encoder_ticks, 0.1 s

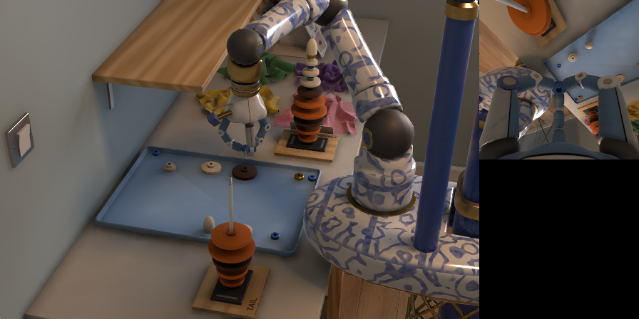R joints 51 53 113 121 -47 88 137, 350 127 295, 0 0 -100, 50 -87 0, 16, tips 0 -16 131, 14 7 131, -14 8 131. Torso joints 520. Base. Camera -99 1492 1184, 27 -80 -54, -95 -32 -1
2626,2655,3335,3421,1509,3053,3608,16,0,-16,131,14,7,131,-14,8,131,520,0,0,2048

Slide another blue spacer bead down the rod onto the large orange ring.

2547,2613,3320,3344,1538,3069,3621,1,0,-12,129,4,3,125,-5,2,125,519,0,0,2048
